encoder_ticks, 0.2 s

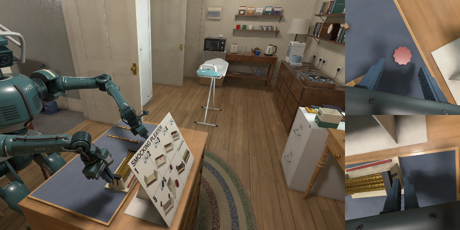R joints 93 20 -101 56 103 -64 -150, 652 -107 948, 23 25 -94, 10 -97 -23, 7. L joints 94 27 -113 66 -107 72 -82, 637 269 901, 30 35 -89, 78 -62 2, 62. Torso joints 388. Base. Camera 1064 -587 1534, -27 85 -45, 95 32 2
3109,2270,894,2680,3219,1321,338,7,3116,2355,761,2804,836,2872,1112,62,388,0,0,2048

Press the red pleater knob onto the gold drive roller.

3075,2281,919,2666,3236,1348,311,9,3115,2358,741,2828,795,2856,1126,62,388,0,0,2048
